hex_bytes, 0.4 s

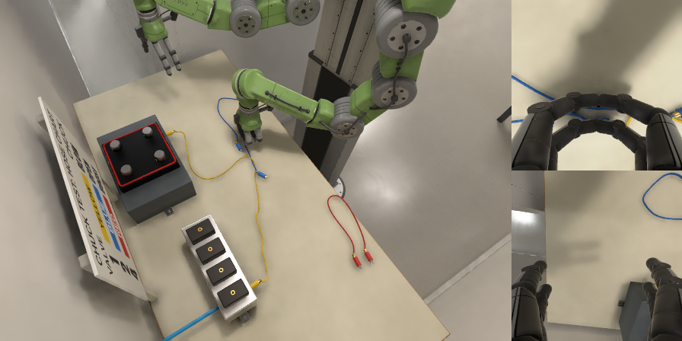R -311 709 860, 0 100 0, 65 0 -76, 126, tips 18 -74 147, 18 74 147, -18 74 147, -18 -74 147. L -13 865 642, -1 100 1, 40 1 -92, 0, tips 18 8 130, 18 -4 130, -18 -5 131, -18 5 131. Base. Camera 895, 1 86 51, 100 -1 0

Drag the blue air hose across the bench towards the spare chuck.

8008008008008008000008008008008008008008008008008008008008348898027FA80F8A6FFF800800800800800800800800800800800800800800800
